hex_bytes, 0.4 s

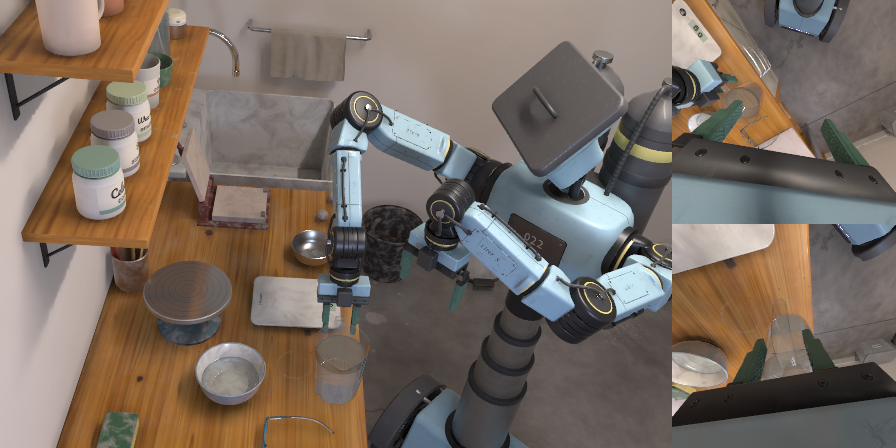R 124 1125 1074, 1 96 -26, 100 0 4, 51. L 277 910 992, 0 100 0, 73 0 -69, 110. Camera 1241, 6 61 79, 99 -10 0

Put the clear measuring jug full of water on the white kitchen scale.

80080296C80380B7FF94C800801800800800800000
